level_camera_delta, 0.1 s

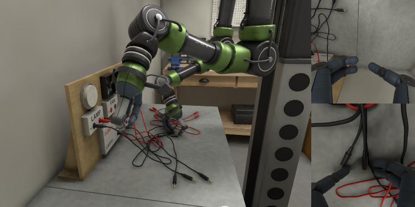R 79 451 876, 4 100 4, -64 0 77, 49, tips 0 -37 129, 12 29 131, -12 30 130. L -78 208 437, -22 97 4, -18 0 -98, 20, tips 0 19 129, 12 -18 130, -12 -18 130. Base. Camera 1252, -1 33 95, 100 2 0

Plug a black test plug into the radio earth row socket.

R503500497500500500502t500496500i500501500m500500500 L500500500t500500500i500499500m500499500 B500500500
